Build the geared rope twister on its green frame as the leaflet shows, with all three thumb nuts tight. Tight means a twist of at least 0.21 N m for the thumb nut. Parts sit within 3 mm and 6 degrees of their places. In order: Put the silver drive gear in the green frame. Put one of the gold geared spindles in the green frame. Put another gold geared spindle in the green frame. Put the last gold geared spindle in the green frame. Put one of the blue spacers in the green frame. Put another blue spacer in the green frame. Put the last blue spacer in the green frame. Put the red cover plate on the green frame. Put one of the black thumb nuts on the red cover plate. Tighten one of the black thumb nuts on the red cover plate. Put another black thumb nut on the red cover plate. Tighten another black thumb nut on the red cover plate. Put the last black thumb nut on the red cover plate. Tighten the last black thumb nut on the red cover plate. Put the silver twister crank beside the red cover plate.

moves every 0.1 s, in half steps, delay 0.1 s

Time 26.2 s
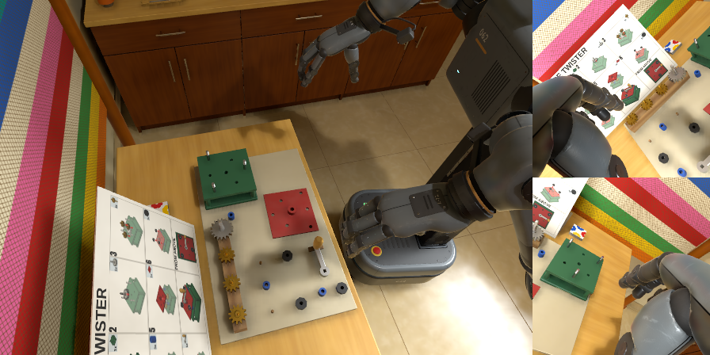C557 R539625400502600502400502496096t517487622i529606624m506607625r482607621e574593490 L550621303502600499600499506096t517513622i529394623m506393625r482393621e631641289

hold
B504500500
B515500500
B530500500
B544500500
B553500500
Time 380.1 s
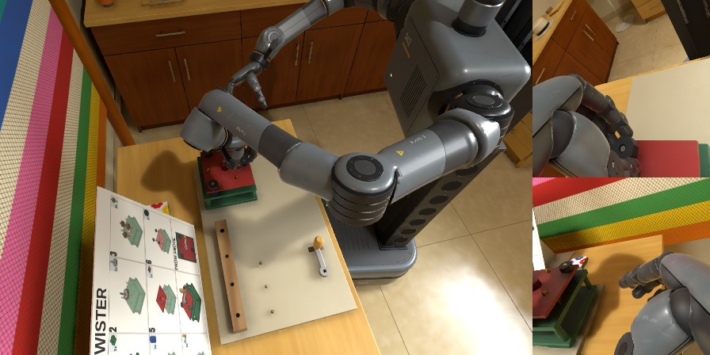C557 R487678432514561422401504486096t517487622i529606623m506607625r482607621e573639529 L487678382498600500424499436019t517472623i525436625m506438624r486458556e535609319

L499500498497578499500e469512559
L499500498497578499500
L499500498498578501500e479500553
L499500498498578501500
L499500498498576501500
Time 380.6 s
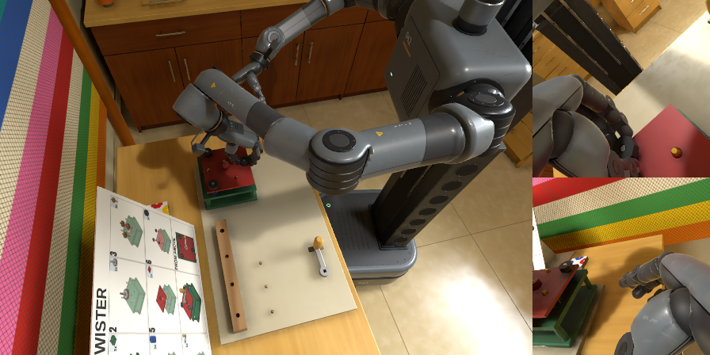C557 R487678432514561422401504486096t517487622i529606623m506607625r482607621e573639529 L487679383499600502400499502019t517472623i525436625m506438624r486458556e530610333

L499500498498562501500e491482531
L499500498497546502500e492472529
L499500498496526500500
Lt499491497i500507498m500505498r500499500
L499500498t499493498i500506498m500503499
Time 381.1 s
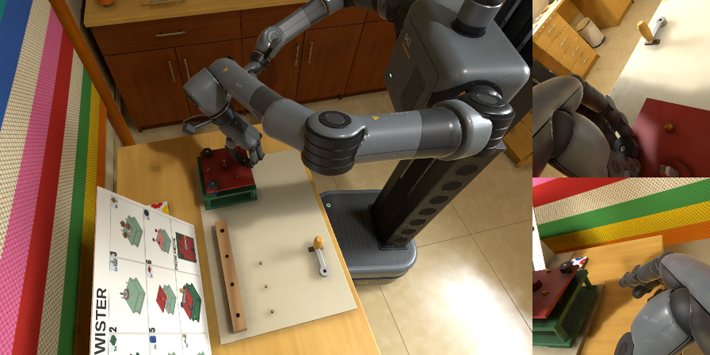C557 R487677432514561422401504486096t517487622i529606623m506607625r482607621e573639529 L488679383499600501407499537019t517472623i525436625m506438624r486458556e528607338

L499500498501500502500t499492498m500504498
Lt500490497i500507498m500505498
Lt501489497m500506498
Lt501490498i500506499m500505499
Lt500497499i500502499m500502499
Lt500501500i500499500m500499500
Lt500502500
Lt500502500i500498500m500498500
Lt500503500i500498500m500498500
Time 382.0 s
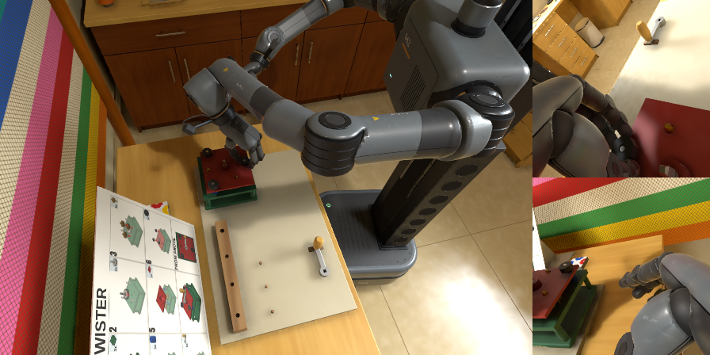C557 R487677432514561422401504486096t517487622i529606623m506607625r482607621e573639529 L488679383499600501407498537024t516474623i525433625m506436625r486457556e528607338

Lt500503500i500497500m500496500
L500500500t500501500
Lm500497500
Li500499500m500497500r500501502
Lt501501501i500499500r500501505
Lr500501505
L500500500500496500500r500501505
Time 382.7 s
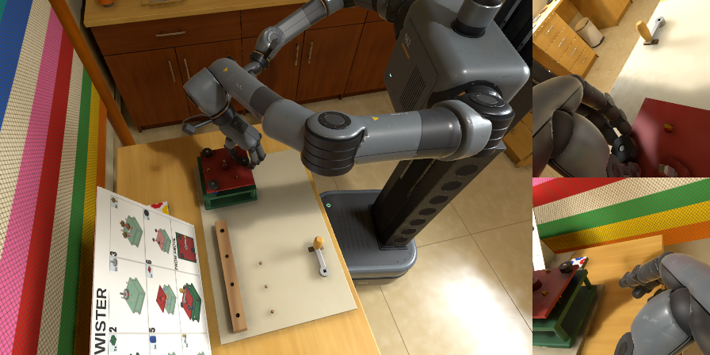C557 R487677432514561422401504486096t517487622i529606623m506607625r482607621e573639529 L488679383499600501407498537030t516477623i526430625m506430625r487458560e528607338

L500500500500460500500r500501505
L500500500500420500500r500501504e506502472
L501500497502398499500r500501503
L501500497502394499500e521492440
L501500497500394500500
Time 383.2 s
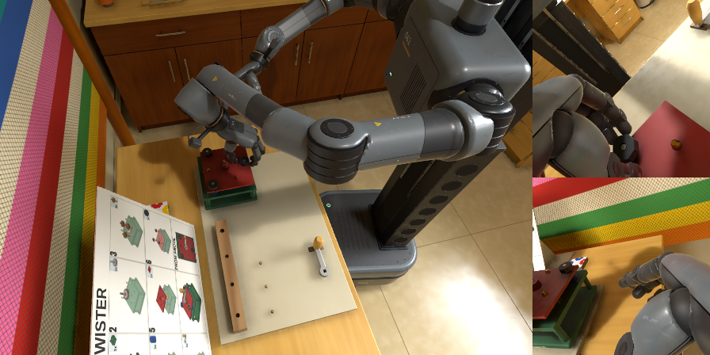C557 R487677432514561422401504486096t517487622i529606623m506607625r482607621e573639528 L487679382498600500402498479031t516477624i526430625m506430625r487460566e531607329

L500498500500394500500
L500498500503392501500e547476419
L502500499503392501500
L502498499503394501500e557462432
L502498499503396501500
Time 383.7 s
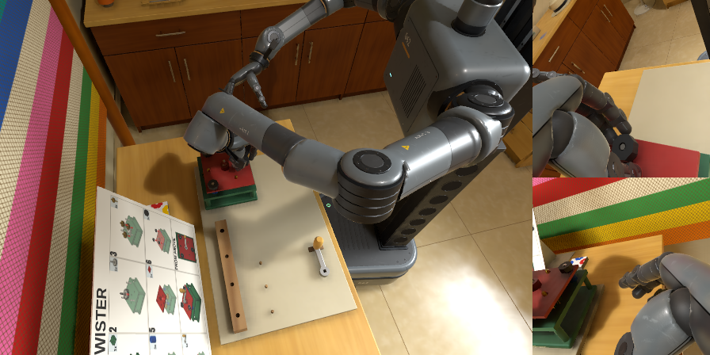C557 R487677432514561422401504486096t517487622i529606623m506607625r482607621e573639529 L486679381499600498464498407031t516477624i526430625m506430625r487460566e543600309

L500500500503406501500e548448463
L500500500501418502500
L500500500501428502500
L503500501501446502500
L501500502501464502500e504442526
